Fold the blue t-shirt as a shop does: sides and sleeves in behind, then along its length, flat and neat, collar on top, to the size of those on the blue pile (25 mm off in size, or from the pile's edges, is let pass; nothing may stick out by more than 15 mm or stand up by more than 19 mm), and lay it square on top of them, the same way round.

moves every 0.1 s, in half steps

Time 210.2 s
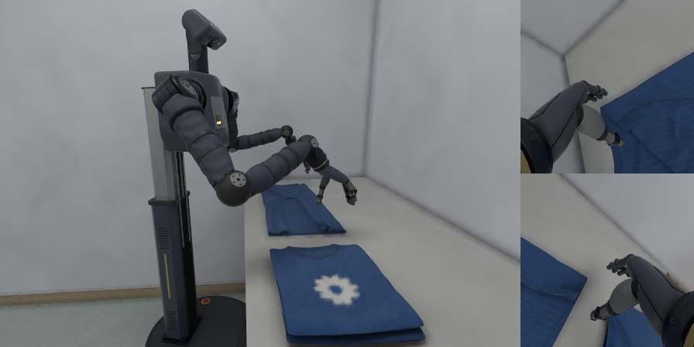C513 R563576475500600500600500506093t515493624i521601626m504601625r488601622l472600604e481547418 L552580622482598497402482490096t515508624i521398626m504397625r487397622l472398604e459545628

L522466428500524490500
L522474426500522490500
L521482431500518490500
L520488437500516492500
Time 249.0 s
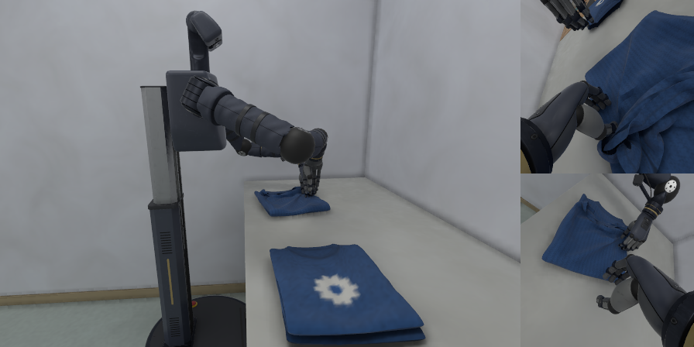C513 R548578517500598482499518598037t515521624i521572626m504572625r488573621l472575609e523522428 L554602577500600500477500597036t515478624i521428625m504427625r487427621l472425609e475549620

R533540559488498498500
R530540552490498499500
R526542548490498499500
R523544541
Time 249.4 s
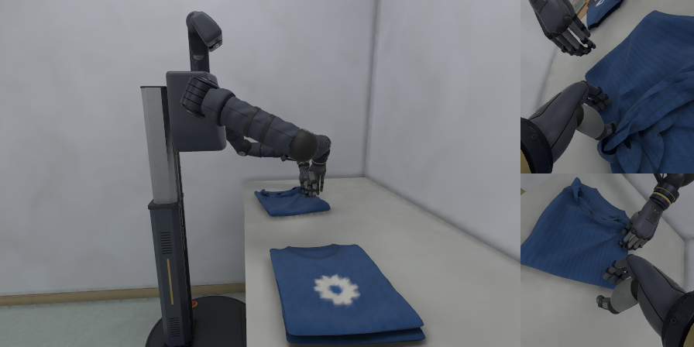C513 R554586527500597475498525597037t515521624i521572626m504572625r488573621l472575609e529524445 L554602577500600500477500597036t515478624i521428625m504427625r487427621l472425609e475549620

R521546537498498498500 Lt499501501
R518548531
R515548526
R511546522
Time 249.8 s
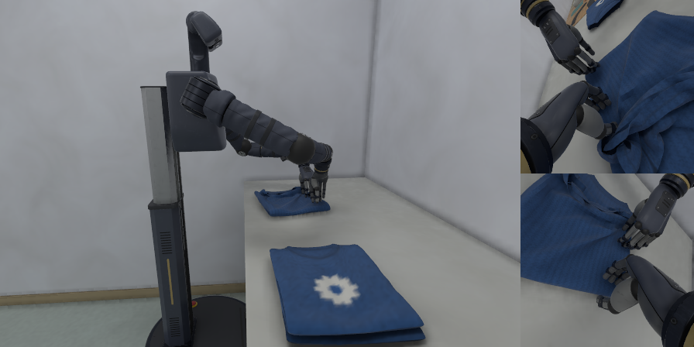C513 R559597535500596472497528596037t515521624i521572626m504572625r488573621l472575609e528528455 L554602577500600500477500597036t515479625i521428625m504427625r487427621l472425609e475549620

R508542517
R507528511 Lt500501500
hold
Rm500501501
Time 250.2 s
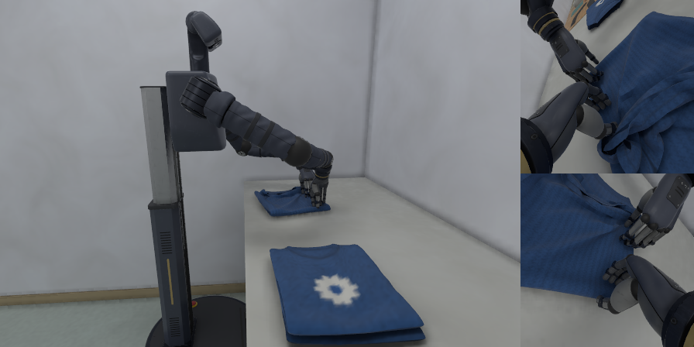C513 R560603538501596473497527596035t515521624i521570625m504571624r488572621l472575609e527531460 L554602577501600500477500597037t515479625i521428625m504427625r487427621l472425609e475549620

Ri500504500m500502501
Rr499501501
Lt500501499
Ri500505500m499503501 L499500506
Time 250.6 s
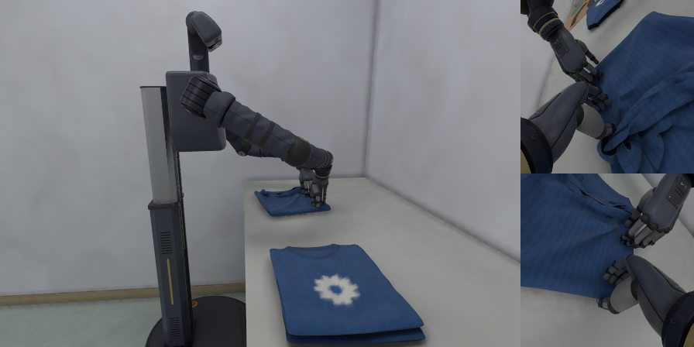C513 R560603537501596473497527596035t515521624i521570625m504571625r487572622l472575609e527531460 L554602577501600500477500597037t515479625i521428625m504427625r487427621l472425609e475549620

Ri500505501r500501500 L498500512
L496502516
R500504500m500503501 L496502518t500499500r500505500l500504500
Ri500505501r500501500 L495502522t501494500i500503500m500502500r500506500l500505500
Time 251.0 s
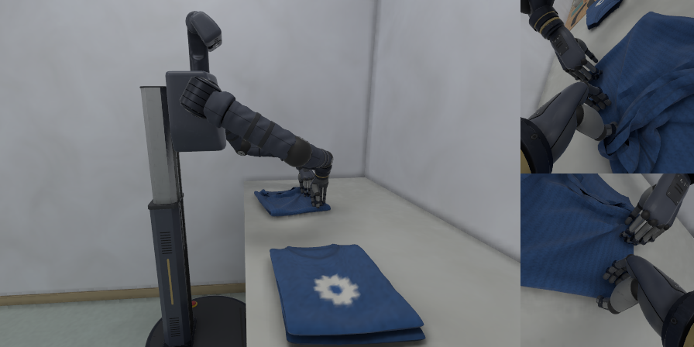C513 R560603537501596473497527596036t515521624i521571625m504572625r487573622l472575609e527531460 L553602580501600500477500597036t515479624i521428625m504427625r487428621l472426609e474548621

Rm500503502 L495502524t501489498i500506499m500503499
L495502522t501489498i500506499m500504499r500503500l500503500
L497500520t500496499r500503500l500503500
Ri500505501m500504501 L497500520t500502501i500501500m500502500r500503500l500503500
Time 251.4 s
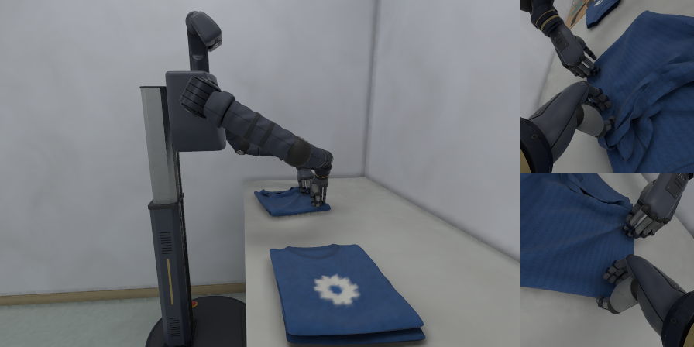C513 R560603538501596473497527596036t515521624i521572625m504572626r487573622l472575609e527531460 L552602584501600500477500597020t516467622i521434624m504431624r487434621l472432609e473548623

L497502520t499504502i500499501r500503500l500503500
L498502516t499504502
L498500512r500502500l500502500
Li500501500m500501501r500502500l500502500
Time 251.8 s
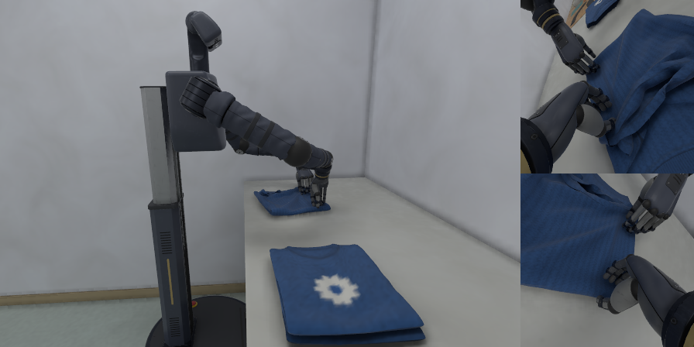C513 R560603538501596473497527596037t515521624i521572625m504572625r487573622l472575609e527531460 L551602588501600500477500597023t515470624i521433625m504432624r487437621l472435609e472547624

Rr500499500 Lm500502501r500502500l500502500
Lr500502500
Li500501500l500502500
Lm500501500
Lr500501500
Li500501500
L500502502m500501500r500501500
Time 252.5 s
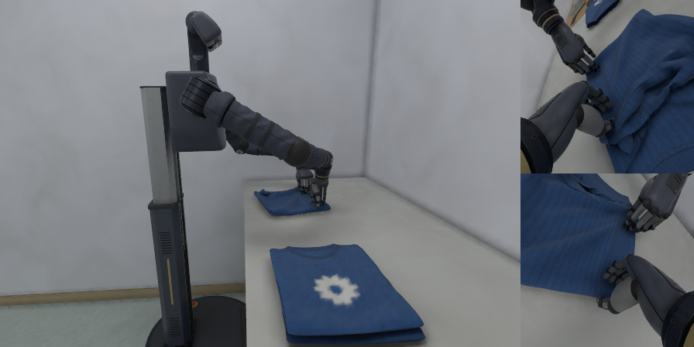C513 R560603538501596473497527596037t515521624i521572625m504572625r487573622l472575609e527531460 L551602588501600500477500597021t515471624i521435625m504435625r487440621l472438609e472547625

L499502508t500501500
L498502514l500501500
L498500518r500501500
L495500522
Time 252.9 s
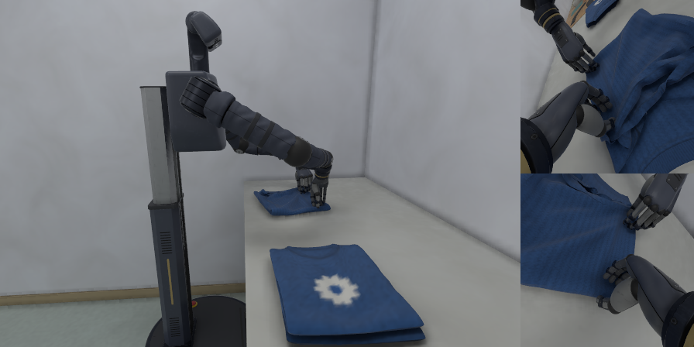C513 R560603538501596473497527596037t515521624i521572625m504573626r487573622l472575609e527531460 L551602591501600500477500597020t515470624i521435625m504435625r487441621l472439609e471547625

L495502524
Rm500503500 L495502524
L495502524
L495502522
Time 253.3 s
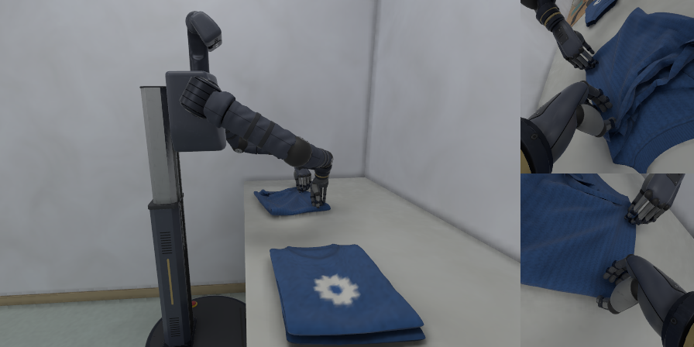C513 R560603538501596473497527596037t515521624i521573625m504573625r487573622l472575609e527531460 L549602595501600500477500597019t516469623i521435625m504435625r487441621l472439609e470546627

L496502518
L498502514
Rm500502501
hold
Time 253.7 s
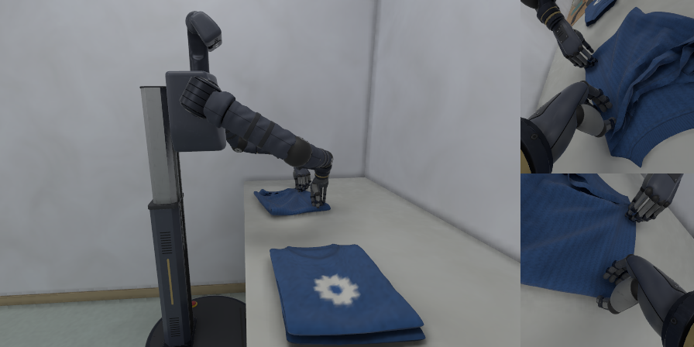C513 R560603538501596473497527596037t515521624i521573625m504573625r487573622l472575609e527531460 L549602598501600500477500597020t515470623i521435625m504435625r487441621l472439609e469545628

Rr500501500
Ri501504500
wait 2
Rm500501501
Rr500499500
Ri500503501 L499500506
L496498514
L495494520
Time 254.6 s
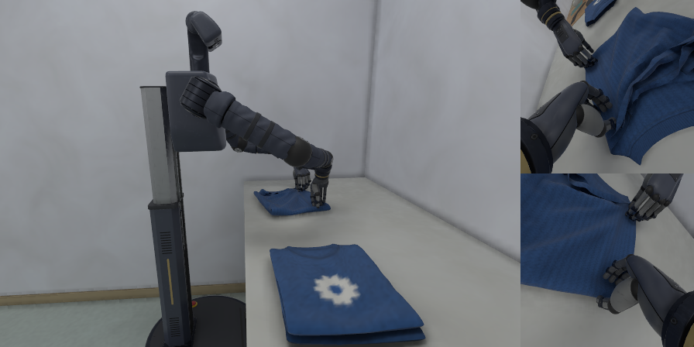C513 R560603538501596473497527596037t515521624i521572625m504573625r487573622l472575609e527531460 L548602599501600500477500597020t515470624i521435625m504435625r487441621l472439609e469545629

L497490520
L498480516
Rm500502501 L499472510
L499466508
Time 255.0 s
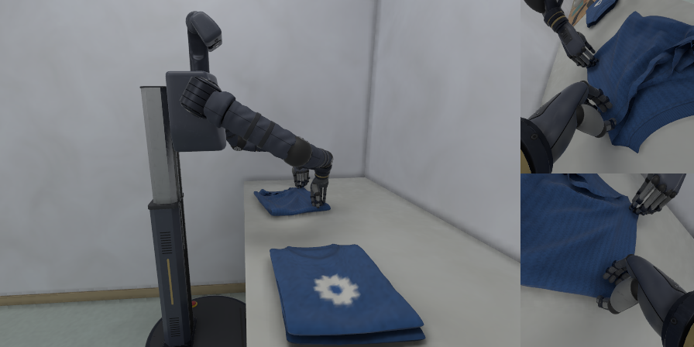C513 R560603538501596473497527596037t515521624i521572625m504572625r487572622l472575609e527531460 L548598602501600500477500597021t515471624i521435625m504435625r487441621l472439609e468543631

L499464506t500507501i500493500m500492500r501490500l500488500
L498466502
L494472497500498502500t500506500i500494500r500490500l500490500
Ri500504501 L489476494500494502500r499494500l501495500
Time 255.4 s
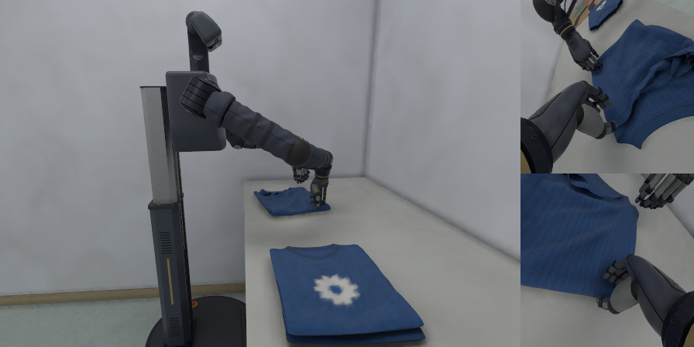C513 R560603538501596473497527596037t515521624i521572625m504572625r487572622l472575609e527531460 L547590603500600500476500597035t515478625i521428625m504428625r488431621l472427609e467541633

L483478492500494500500
L477480489500496500500r500498500e473488519
L472480486500496500500
L470484482500496500500
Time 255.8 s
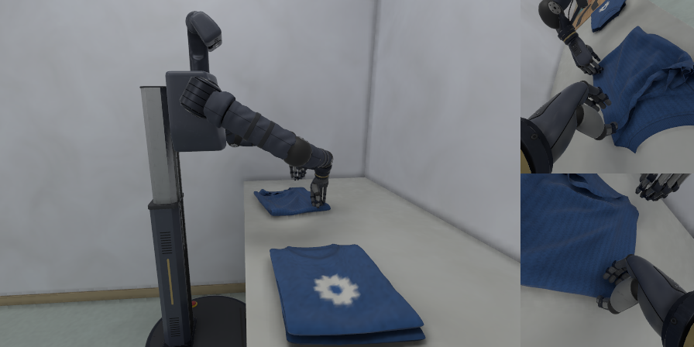C513 R560603538501596473497527596037t515521624i521572626m504572625r487572622l472575609e527531460 L542586600500600501472500596036t515479624i521428625m504427625r487427621l473425609e461538637

Ri500504500 L468488480498496500500
L468490480
L471492478500496502500
L472496480
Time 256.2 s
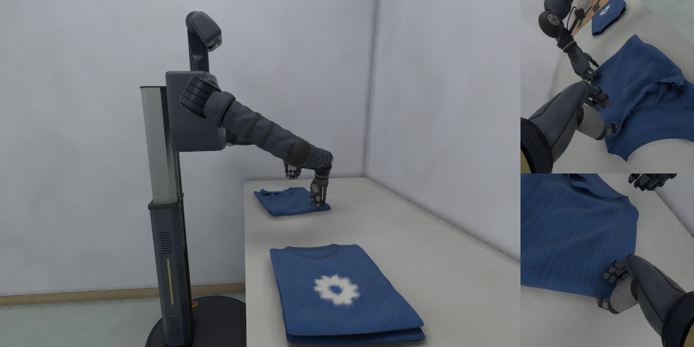C513 R560603538501596473497527596037t515521624i521572625m504572625r487572622l472575609e527531460 L535583596500600500470500595036t515479624i521428625m504427625r488427621l473425609e455537639

L474498481500498500500
L483498488
L493500495
hold
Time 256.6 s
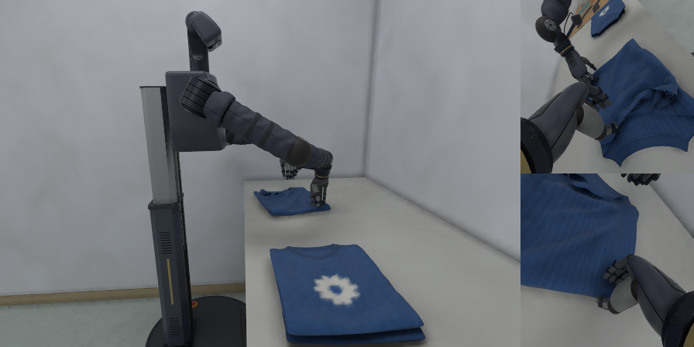C513 R560603538501596473497527596037t515521624i521572625m504572625r487572622l472575609e527531460 L531583593500600500469500595037t515479624i521428625m504427625r488427621l473425609e452537641

hold
R500504498 L502500498
R500494498 L495500489
R500482498 L489500478500498500500
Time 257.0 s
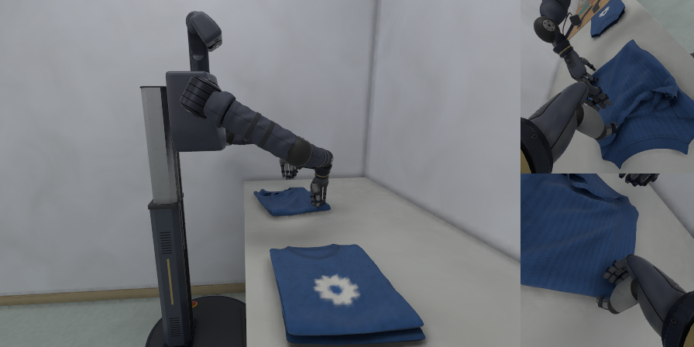C513 R560602538501596473497527596038t515521624i521574626m504573626r487573622l472575609e527531460 L530583592500600500468500595037t515479624i521428625m504427625r488427621l473425609e452537640

R500474498 L485500472
R498470498i500499500 L482500467
R498476498i500497500m500499499 L481500463
R498484500500502500500 L481500463500498500500
